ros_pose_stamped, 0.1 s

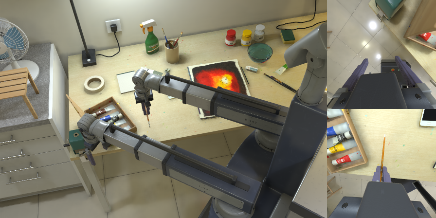R 634 -74 869, 0 0 -100, -69 -72 0, 6. L 670 232 869, 0 0 -100, 9 -100 0, 80. Camera -117 711 2222, 40 -49 -78, -82 -57 -7
right_pose: {position: {x: 0.6343, y: -0.0742, z: 0.8686}, orientation: {x: 0.928, y: -0.373, z: -0.001, w: 0.001}}
right_gripper: {position: 0.0059}
left_pose: {position: {x: 0.6701, y: 0.2324, z: 0.8685}, orientation: {x: -0.999, y: -0.047, z: -0.002, w: 0.000}}
left_gripper: {position: 0.0800}

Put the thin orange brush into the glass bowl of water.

right_pose: {position: {x: 0.6303, y: -0.0857, z: 0.8685}, orientation: {x: 0.926, y: -0.377, z: 0.004, w: 0.000}}
right_gripper: {position: 0.0064}
left_pose: {position: {x: 0.6700, y: 0.2324, z: 0.8686}, orientation: {x: -0.999, y: -0.047, z: -0.002, w: 0.001}}
